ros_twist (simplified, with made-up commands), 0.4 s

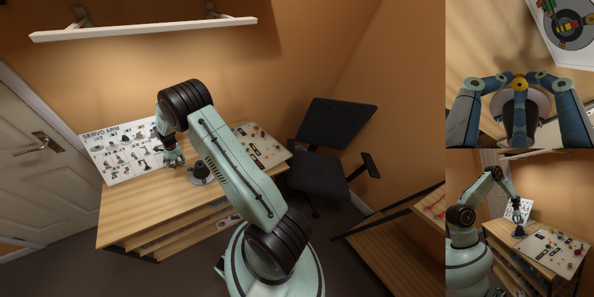R 548 -47 864, 0 -1 -100, 9 -100 1, 22, tips 0 -20 147, 16 9 146, -17 9 146. Base. Head -48 48. Camera 23 152 1553, 45 -50 -74, -74 -67 0

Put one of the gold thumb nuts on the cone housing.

twist: {linear: {x: 0.005, y: -0.085, z: 0.033}, angular: {x: 0.00, y: 0.00, z: -0.36}}
gripper: {position: 0.007}
thumb: {thumb_x: 0.000, thumb_y: 0.000, thumb_z: 0.000}
index: {index_x: 0.000, index_y: 0.000, index_z: 0.000}
middle: {middle_x: 0.000, middle_y: 0.000, middle_z: 0.000}
cmd_vel: {linear: {x: 0.000, y: 0.000}, angular: {z: 0.000}}
head: {pan: 0.00, tilt: 0.00}
